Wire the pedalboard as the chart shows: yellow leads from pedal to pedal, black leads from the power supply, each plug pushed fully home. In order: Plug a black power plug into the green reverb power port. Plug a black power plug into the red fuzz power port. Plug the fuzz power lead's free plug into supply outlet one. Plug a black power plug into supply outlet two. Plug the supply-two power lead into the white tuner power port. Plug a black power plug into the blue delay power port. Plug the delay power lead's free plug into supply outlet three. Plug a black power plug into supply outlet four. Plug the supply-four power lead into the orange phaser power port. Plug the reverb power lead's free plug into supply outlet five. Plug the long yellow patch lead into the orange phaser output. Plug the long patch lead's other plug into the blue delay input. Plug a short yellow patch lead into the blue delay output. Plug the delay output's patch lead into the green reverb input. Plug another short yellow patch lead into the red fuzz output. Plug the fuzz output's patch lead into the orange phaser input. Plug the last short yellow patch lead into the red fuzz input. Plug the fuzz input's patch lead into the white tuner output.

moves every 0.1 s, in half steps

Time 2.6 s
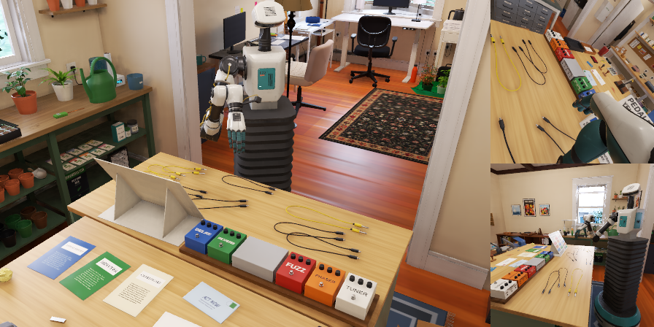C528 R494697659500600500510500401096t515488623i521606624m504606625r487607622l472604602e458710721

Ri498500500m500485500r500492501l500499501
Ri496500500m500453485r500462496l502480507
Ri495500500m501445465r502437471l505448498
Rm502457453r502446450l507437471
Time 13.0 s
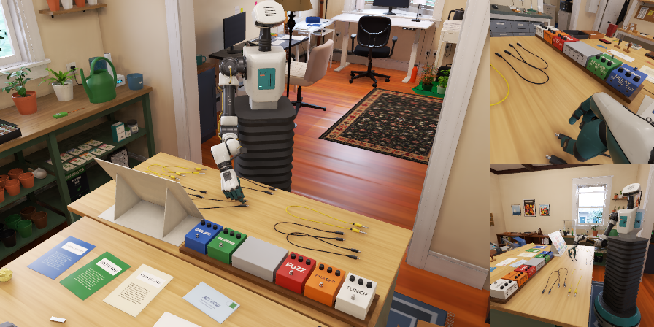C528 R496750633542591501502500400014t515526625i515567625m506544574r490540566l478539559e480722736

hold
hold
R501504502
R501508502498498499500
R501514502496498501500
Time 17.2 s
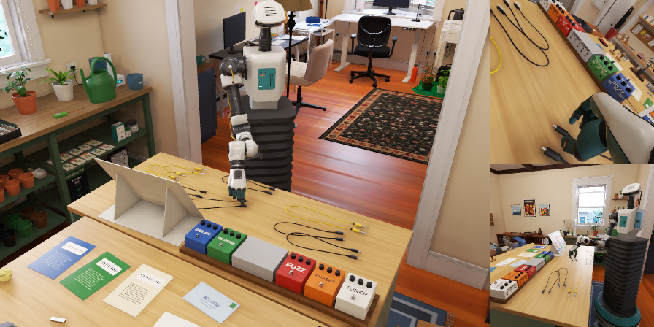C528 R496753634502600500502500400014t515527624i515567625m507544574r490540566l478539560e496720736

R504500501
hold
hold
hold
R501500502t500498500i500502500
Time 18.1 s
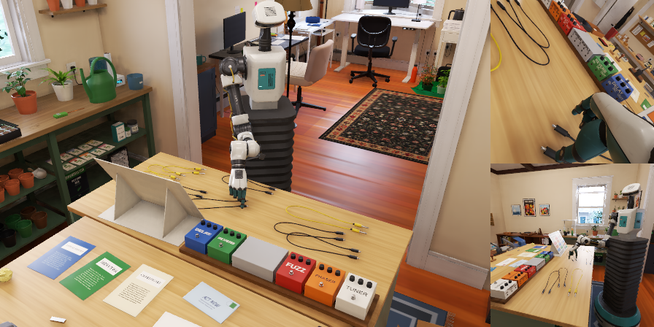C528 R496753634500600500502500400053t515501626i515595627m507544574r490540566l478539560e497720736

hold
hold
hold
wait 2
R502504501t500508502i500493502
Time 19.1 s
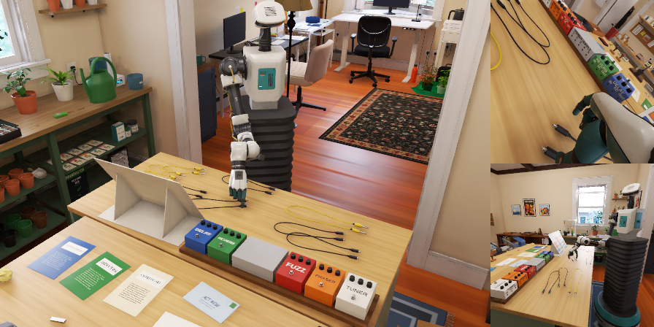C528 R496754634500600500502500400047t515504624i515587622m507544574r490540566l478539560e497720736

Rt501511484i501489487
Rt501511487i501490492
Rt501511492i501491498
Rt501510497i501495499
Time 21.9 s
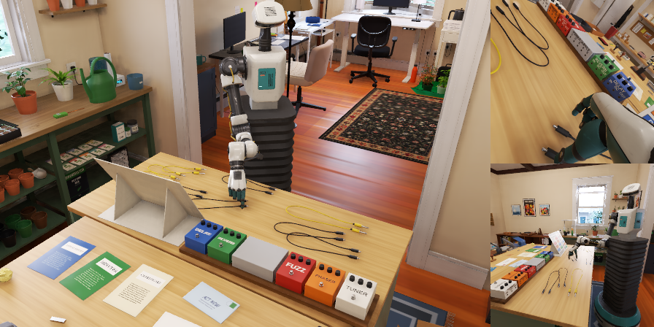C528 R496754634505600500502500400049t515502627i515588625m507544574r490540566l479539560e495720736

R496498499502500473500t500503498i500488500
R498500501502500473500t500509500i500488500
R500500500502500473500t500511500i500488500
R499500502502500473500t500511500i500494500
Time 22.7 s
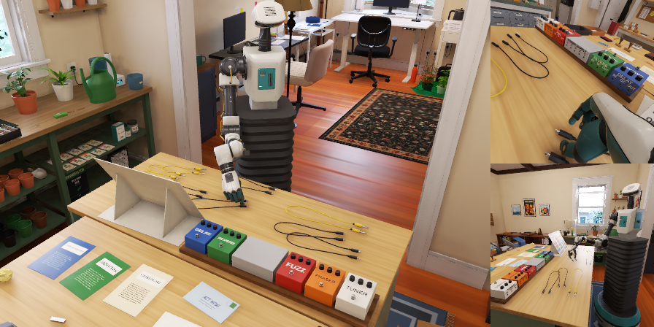C528 R496753633536593503502502400017t515523625i515566626m507544574r490540566l479539560e482722735

Rt501512497i502486496m500500497r500500498l500500498
R501500502t500503499i500498499m499500500r499500500l500499500
Rt500509498i500495498m500500499r500500498l500500499
Rt499498501i498509502m500500502r500500501l500500501
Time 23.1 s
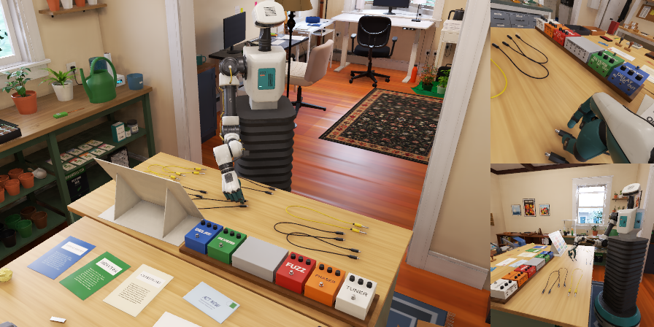C528 R496753633537593503502502400006t515531623i516559624m506544573r490540565l479539559e482722735

Ri499507502
Rt500496502
Rt500498501
R502504501
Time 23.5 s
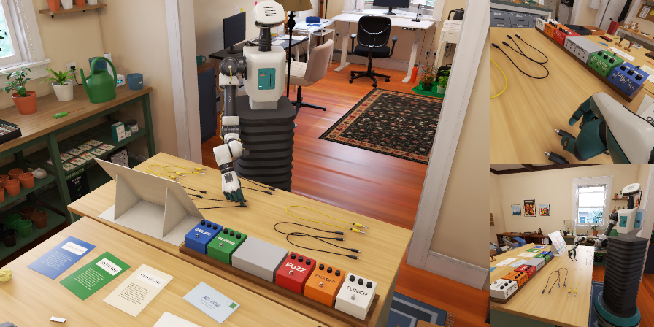C528 R496753633537593503502502400011t515528624i515565626m507544575r490540566l479539560e482722735

R502508501
R502514501498500499500
R501516502
R501520502
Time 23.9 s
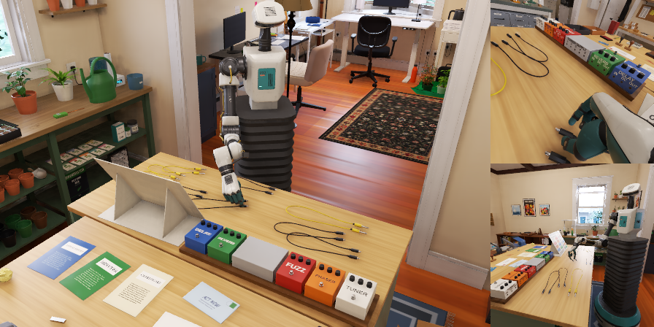C528 R496755633537593502502502400011t515528624i515565626m507544575r490540566l479539560e482722736

R501518502
R502518501
R501514502
R502510501500498500500
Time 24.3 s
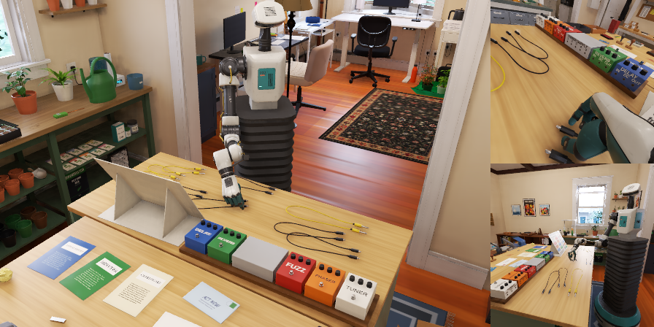C528 R496758633537593502502501400011t515528624i515565626m507544575r490540566l479539560e482722736

R501506502
hold
R501506502
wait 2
Rt500506500i500495500
hold
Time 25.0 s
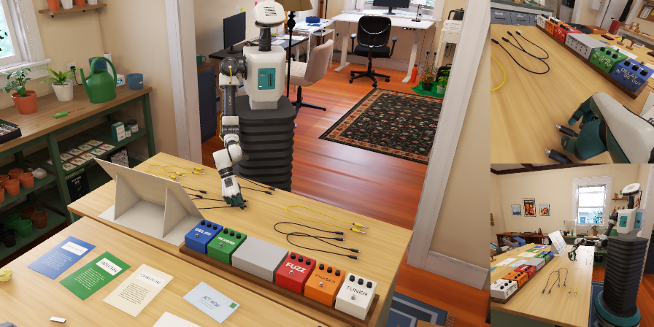C528 R496758633537593502503501400010t515529624i515564626m507544575r490540566l479539560e481722736

R501508502i501494500
Rt500505500i501493500
Rt500504500i501493500
Rt500504500i501492499
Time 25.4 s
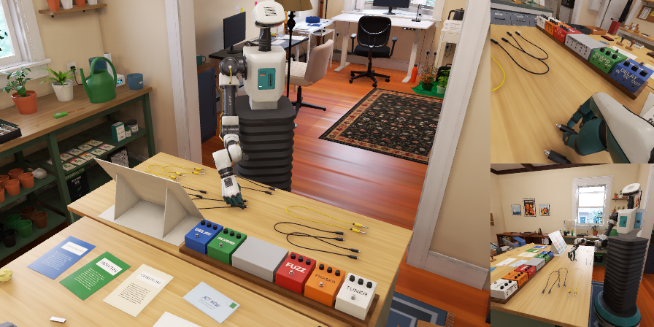C528 R496758633537593502503501400002t515535625i516560626m507544575r490540566l479539560e481722736

Rt500501499i501495498
Rt500506498i501491497m500500498r500500499l500500499
Rt500509497i501489496m500500497r500500497l500500497
Rm500500497l501500497
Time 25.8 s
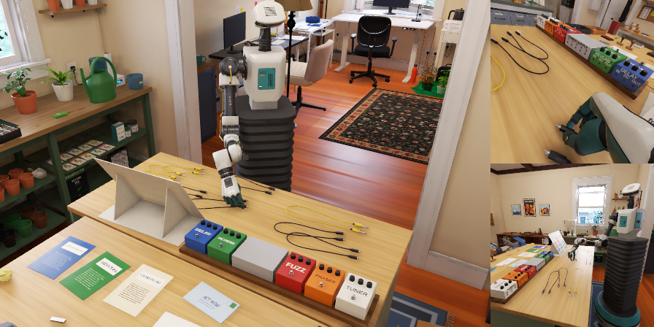C528 R496758633537593502503501400000t515536624i516557626m507544573r490540565l479539558e481722736

Rm500500497r500500497
Rm500500497r500500497l501501498
hold
Rm500500497r500500497l500500498
Rm500500497r500500497l500500498
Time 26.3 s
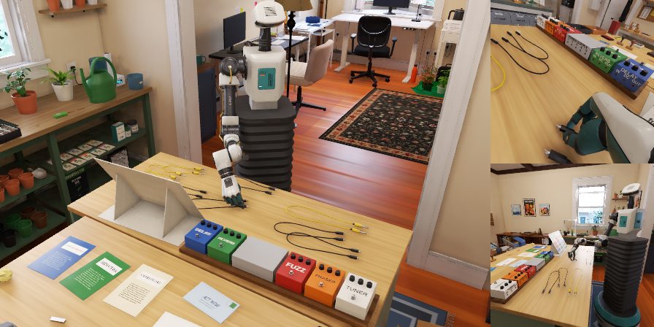C528 R496758633537593502503501400000t515536624i516557626m507544568r490540560l479540555e481722736

hold
Rm500500497r500501497l500501498
Rt501511496i502488496m500500497l500501498
Rt501517494i503482493
Rt502520492i504479491m500500498r499502499l500501499
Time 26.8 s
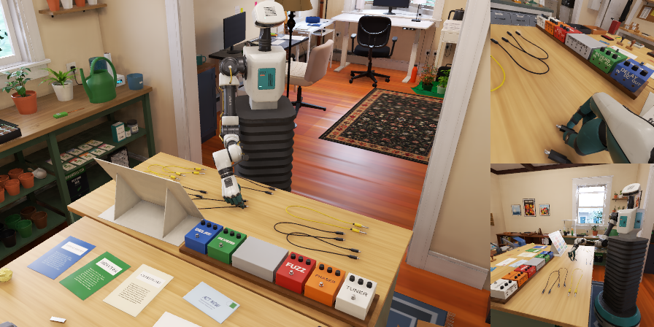C528 R496758633537593502503501400000t515537624i516557626m507544564r491541557l479541552e481722736

R501506504
R501504504m500501499
R503498503
R503492503
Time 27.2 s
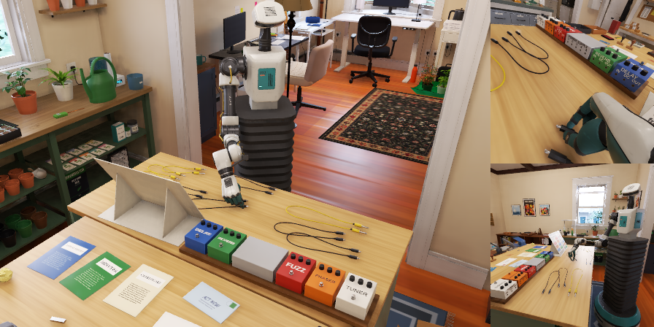C528 R496758633537593502503501400000t515537624i516557626m507545563r490542556l478542551e481722736

R503484503t501516494i503482493r500501499
R502480501t501510497i502488496m500500499l500500499
R502478501t501508498i502490497
R502476501
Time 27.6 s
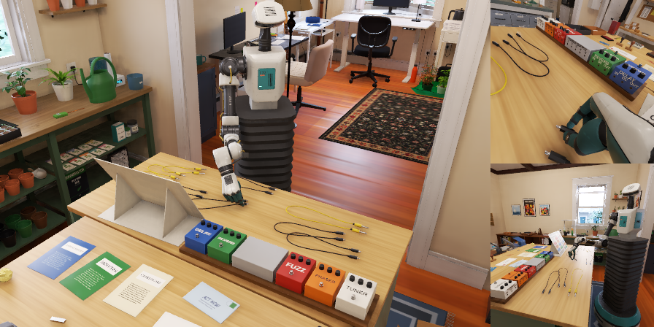C528 R496755633537593502503502400000t515537624i516557626m507545563r490543556l478542551e481722735

R501476502t501509497
R501476502t501510497i501491497
R499480502
R500482500
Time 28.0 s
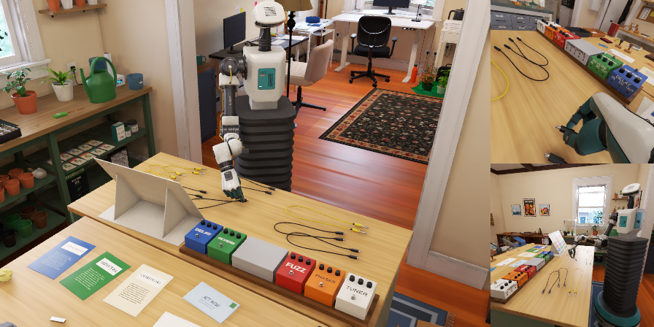C528 R496750633537593502503501400000t515536624i516557626m507545562r490543556l478542550e481721735

hold
hold
hold
R501500502
R497500503500502500500 B501501502
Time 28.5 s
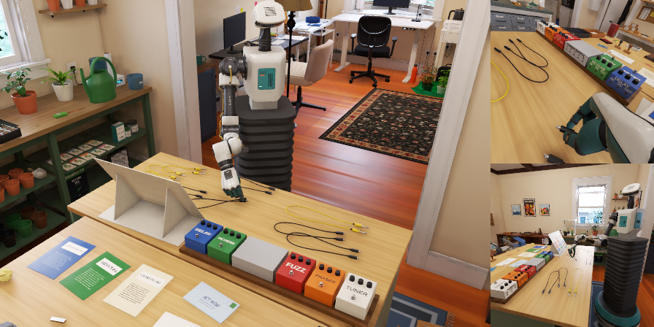C528 R496749633537593502503502400000t515536624i516557626m507545562r490543556l478542550e481721734

R489500507 B502501504
R483502509500502500500 B503502506
R475502513500504500500 B503504509
R466502517500506500500 B505505512
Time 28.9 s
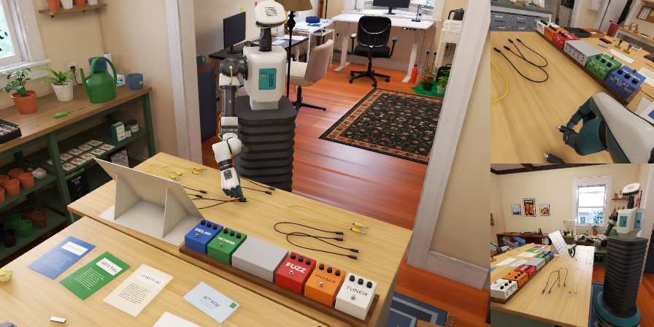C528 R496749633537593502502502400000t515536624i516557626m507545562r490543556l478542550e480722734

R461500519500506500500 B506506514
R454502522500506500500 B507506516
R447502524500508500500t502510497 B507507518
R441502528500508500500 B508508520
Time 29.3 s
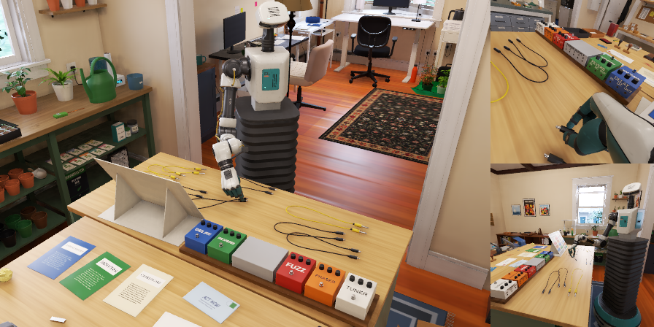C528 R496749633537593502502502400000t515536624i516557626m507545562r490543556l478542550e476723735

R437502529500508500500 B509509522
R434502530500510500500 B510509523
R432500532500510500500 B510510524
R430502531500510500500 B510510525
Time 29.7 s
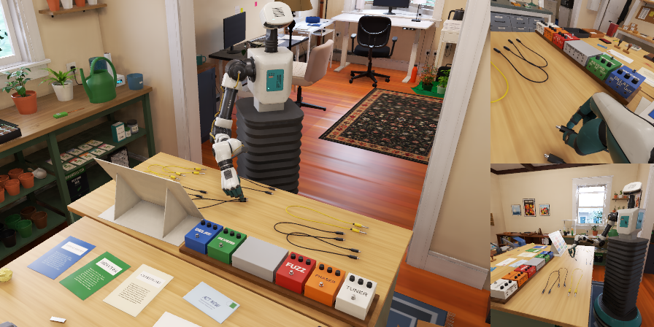C528 R496749633537593502502502400000t515536624i516557626m507545562r490543556l478542550e469723735

R427502534500510500500 B511510525
R427502534500510500500 B511510525
R428500532500510500500 B510510525
R432500532500510500500 B510510524
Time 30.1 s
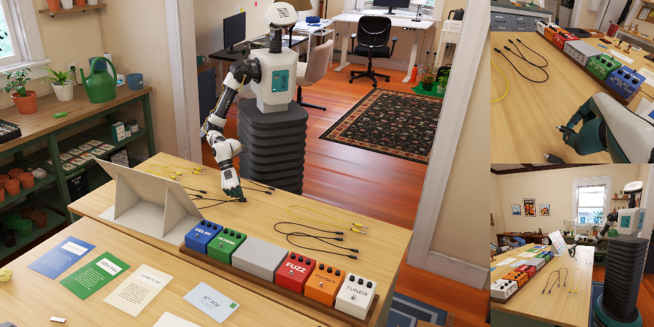C528 R496749633537593502502501400000t515536624i516557626m507545562r490543556l478542550e458718734

R434500530500510500500 B510509523
R438502527500508500500 B509508522
R442502526500508500500 B508508521
R447502524500508500500 B508508518
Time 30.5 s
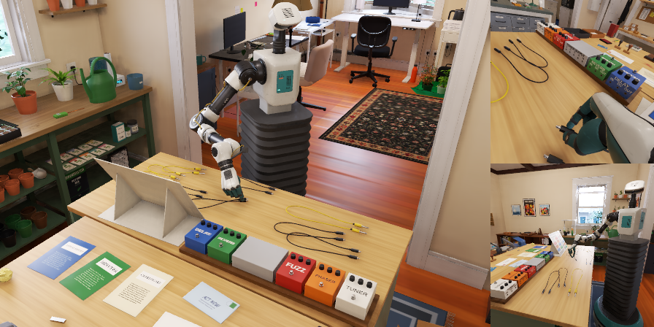C528 R496749633538593502503501400000t515536624i516557626m507545562r490543556l478542550e446707732

R453502523500508500500 B507507516
R461502518500506500500 B506505514
R468502515500504500500 B505505512
R474502511500504500500 B504504510
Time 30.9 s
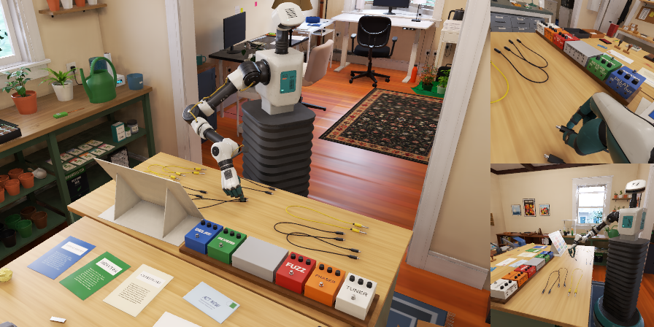C528 R496749633538593502502501400000t515536624i516557626m507545562r490543556l478542550e439694728

R483502507 B503503507
R492502506 B502501504
hold
hold
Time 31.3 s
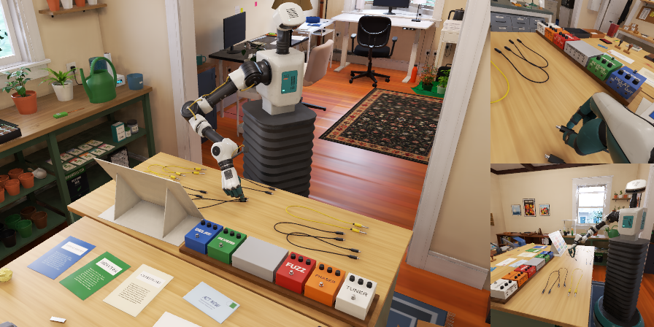C528 R496749633538593502503501400000t515536624i516557626m507545562r490543556l478542550e437689725

hold
hold
B501501500
B507505501
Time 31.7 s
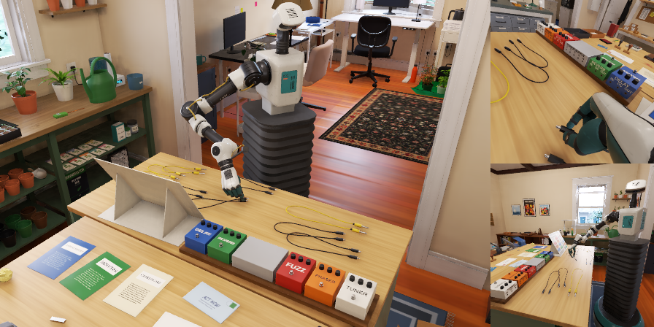C528 R496749633538593502503501400000t515536624i516557626m507545562r490543556l478542550e438689725

B515510501
B525517501
B533523502
B541528502
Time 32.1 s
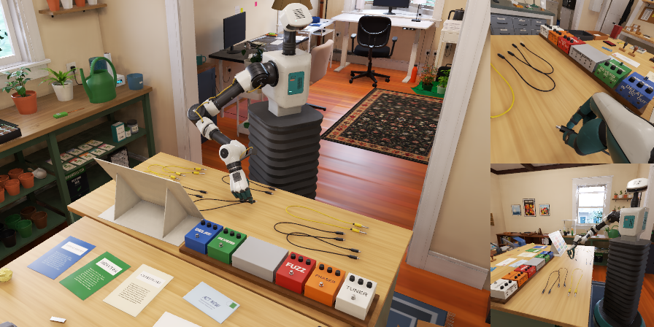C528 R508748626538593502503501400000t515536624i516557626m507545562r490543556l478542550e448690720

B546531502
B550533502
B551535503
B551535503
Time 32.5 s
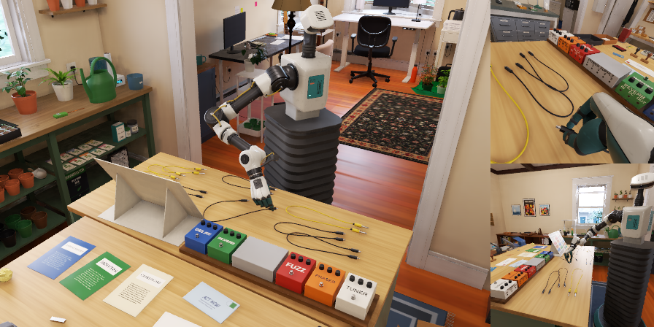C528 R527748615538593503504501400000t515536624i516557626m507545562r490543556l478542550e467689706

B549534503
B545530503
B540527502
Rt502511496i501492497 B532522502
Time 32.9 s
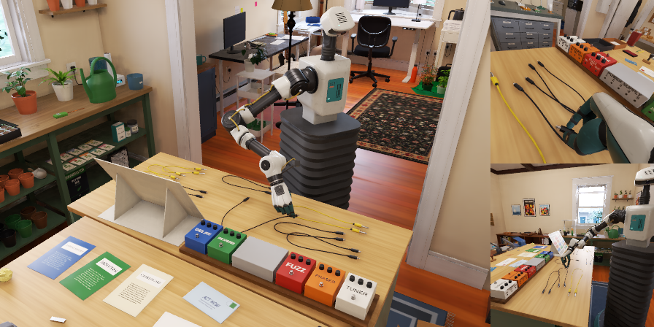C528 R550749601537593503504502400000t515536624i516557626m507545562r490543556l478542550e487689694

B524517501
B515510501
hold
Rt502509498i502490497
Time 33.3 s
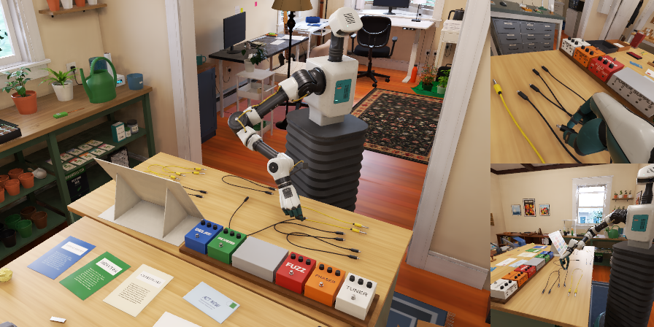C528 R556749598537593503505502400000t516537624i516558626m507545562r490543556l478542550e494688689

hold
hold
hold
hold
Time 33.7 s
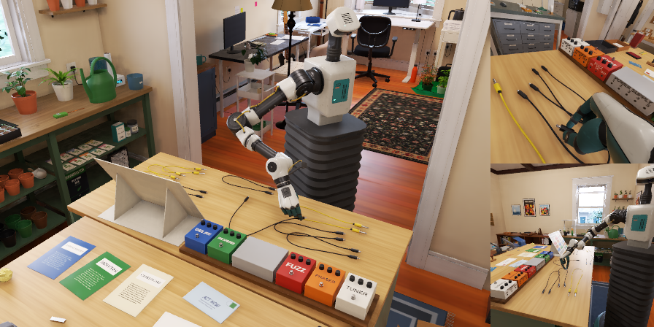C528 R555749599538593503505501400000t516537624i516558626m507545562r490543556l478542550e494689689

hold
hold
hold
R500502500500504500500
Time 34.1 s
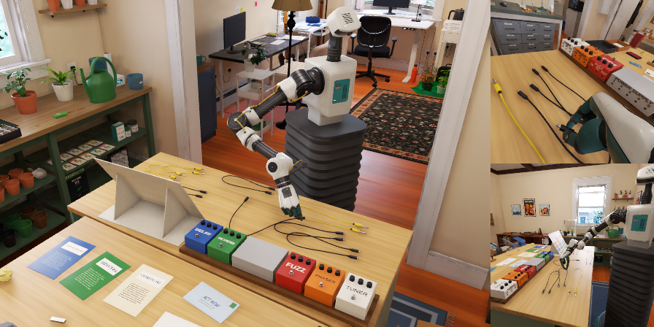C528 R555749598538593503505501400000t516537624i516558626m507545562r490543556l478542550e494689689

R496502499500508500500
R490500499500516500500
R482500497501524502500
R476500497501532502500
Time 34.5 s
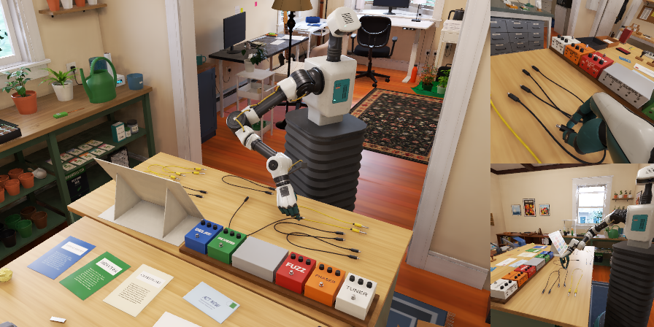C528 R552748598537593499492502400000t516537624i516558626m507545562r490543556l478542550e493688690

R470500495501536502500
R468500495501538502500
R470498495501538502500
R472500496502538501500
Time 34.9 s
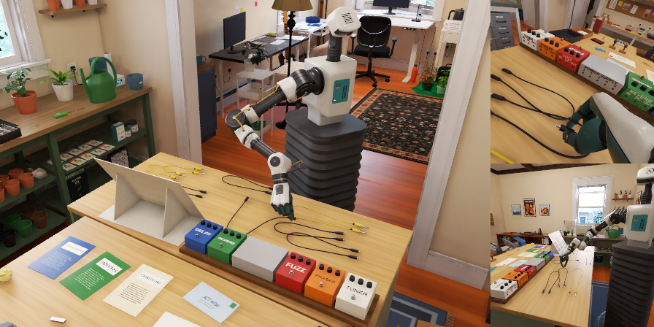C528 R545747597535593490467503406000t516537624i516558626m507545562r490543556l478542550e493687691

R472500496499538502500
R470500495501538502500
R470500495501538502500t501510496i501489496
R470498495501538502500t501509497i501490497
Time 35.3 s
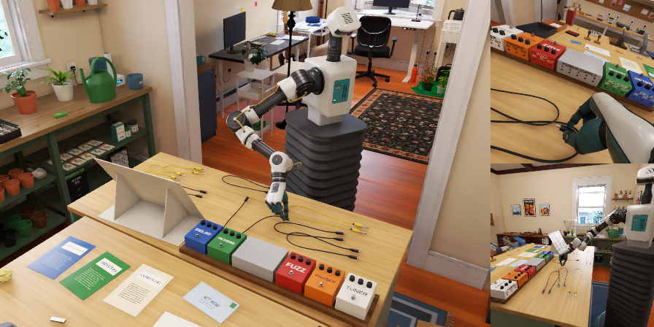C528 R539747596531594482444503417000t516537624i516557626m507545562r490543556l478542550e494689692

R470500495501538502500
R471498493501538502500
R473500494502538501500
R472500496501538502500
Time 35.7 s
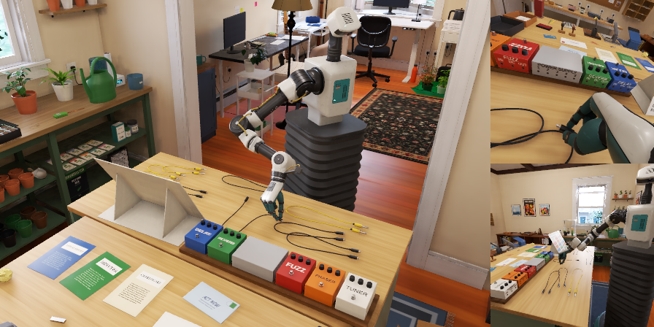C528 R532746595525594476424503435000t516537624i516557626m507545562r490543556l478542550e497694692

R470500495501538502500
R471498493501538502500
R471498493501538502500
R472498496501540502500
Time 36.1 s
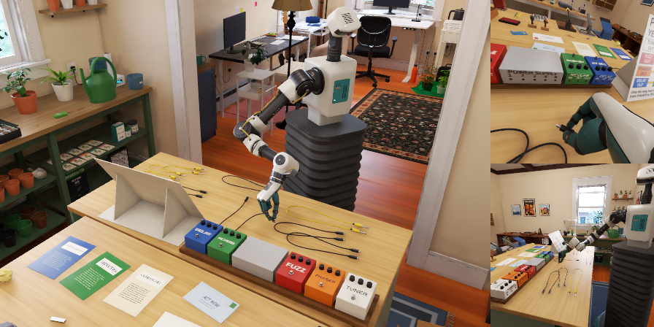C528 R525745593517594472410503456000t516537624i516557626m507545562r490543556l478542550e502700691

R472498496501540502500
R471498493501538502500t500510496i501489496
R471498493501538502500t500509497i501490497
R469498493501538502500
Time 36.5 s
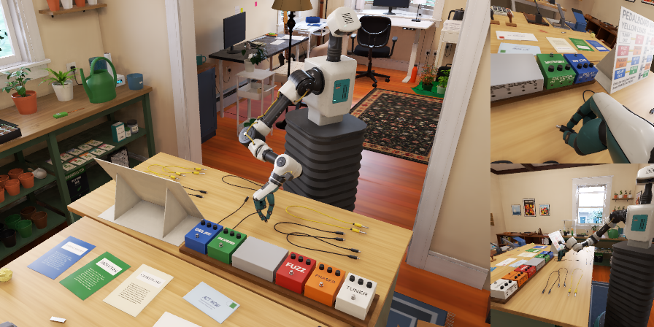C528 R519745592508595469402502482000t515537624i516557626m507545562r490543556l478542550e508705687

R471500493501538502500
R471500493501538502500
R471500493501538502500
R470500489501538502500
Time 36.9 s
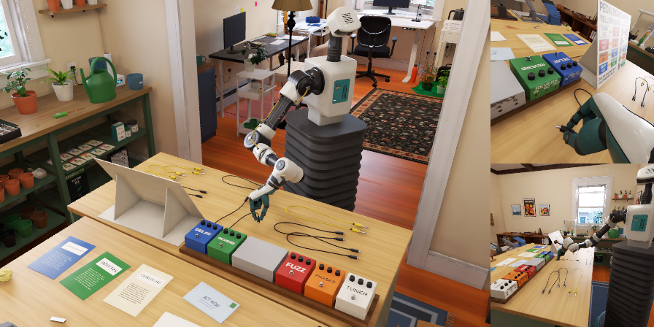C528 R512744591499595469400501507000t515537624i516557626m507545562r490543556l478542550e514708682

R469502484502538501500
R469506478502538501500
R468510474499538502500
R467514469499538502500
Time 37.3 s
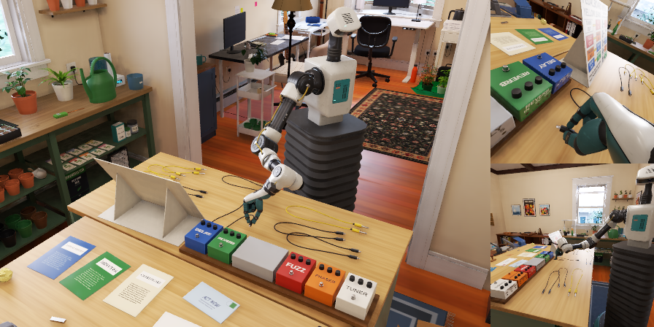C528 R506745587492595471404501530000t515537624i516557626m507545562r490543556l478542550e522709673

R469516465500538500500
R471514466500536500500t501510496i502490496
R477512472499530502500t501512496i502488496
R483510480499522502500t502515495i503486495
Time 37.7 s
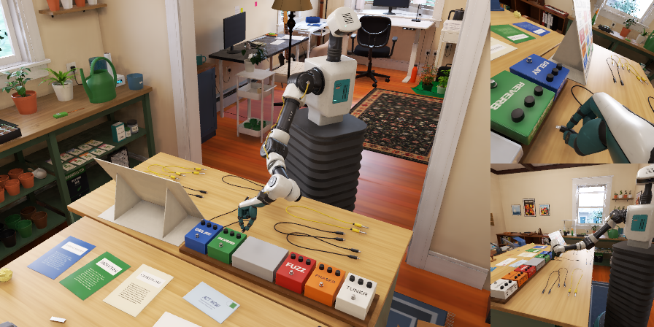C528 R499748580484595474415500553000t515537624i516557626m507545562r490543555l478542550e532707661

R491506489500514500500t502512496i502488496
Rt501509497i501491497
R500500500t500504499i500493497
Rt499499502i500499501m499498512r500497511l501497509
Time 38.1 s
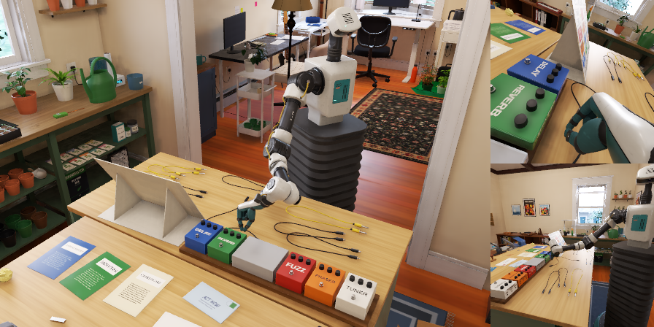C528 R499749578484595475418501557000t515541623i517552625m507545562r490543556l478542551e535705657

Ri500498501
Rt500502501r500498509
Rt501504499i501494499r500500502
Rt501512495i502487495m500500498r500500498l500501499
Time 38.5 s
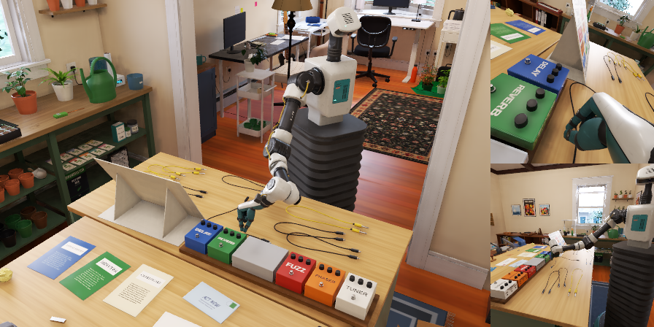C528 R499749578484595475418501557000t515540625i516552626m506543574r490540566l479539559e535705657

Rt501510496i502490496
Rt500497501i499507502m500500499
Rt500477504i498526504r500501500
Rt499462502i497546500m500500502r500500501l500500501
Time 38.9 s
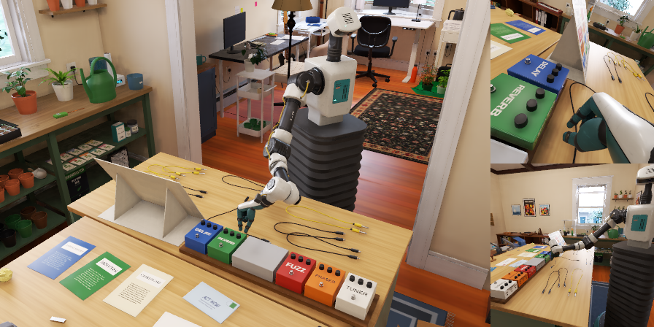C528 R499749578484595475418501557011t515529627i515566628m506543572r490541564l479540558e535705657

Rt501460500i499546497r500500502
Rt501469496
Rt501480496
Rt500489497i501504499
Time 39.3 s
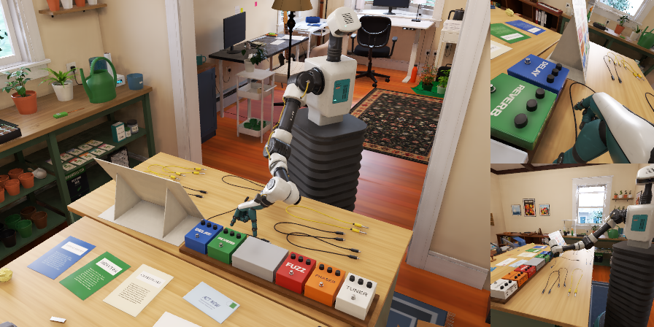C528 R499749578484595475418501557067t516491624i515603624m506543574r490540566l478540559e535705657

hold
hold
hold
R501500502500496500500t500515501i500489501
R505500504502492501500t500516501
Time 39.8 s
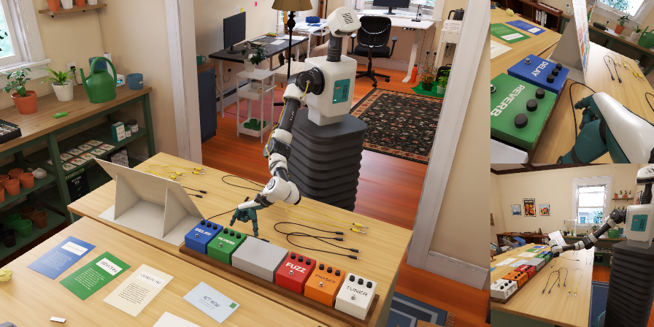C528 R499749578484595475417501556071t515488623i515605624m506543574r490540566l478540559e535706657

R510498503504486501500t500514499i500487500
R516498503504478499500t500509493i500487489
R519498506504470499500t500511486i500486484
R521498506506466500500t500510484i500489484
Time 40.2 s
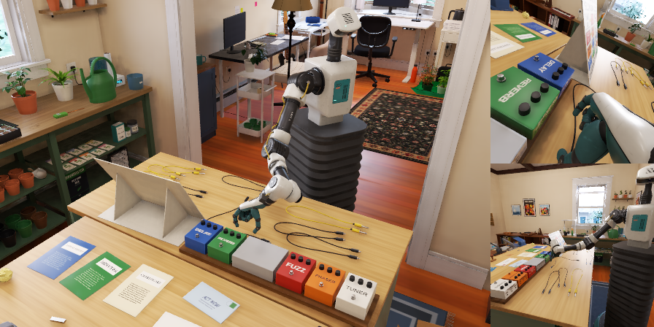C528 R501749579487596476411499546041t516508621i515584620m506543574r490540566l478540559e533707661

R521498506507466498500t501510488i501490491
R524498505507466498500t501512494i501490497
R524500505507466498500i501489500
R524500503509464498500t501509499i501495500
